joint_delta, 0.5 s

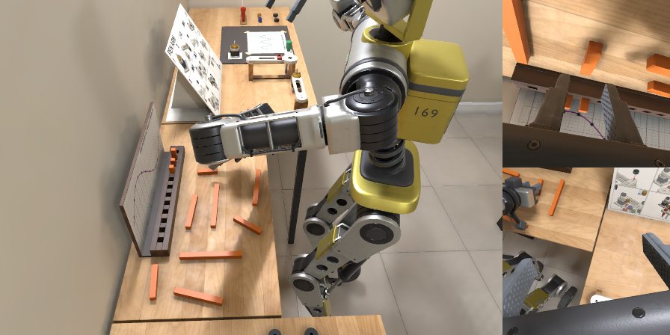R joints 41 64 11 129 -76 110 -173, 335 -279 377, 41 41 -82, 71 -70 1, 110. L joints 76 13 -115 107 -149 96 129, 435 65 51, 65 26 -71, -38 93 0, 34. Torso joints 441. Base. Camera 101 781 769, 21 -69 -69, -96 -29 0

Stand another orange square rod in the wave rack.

L478494486469479479503500 B500500500
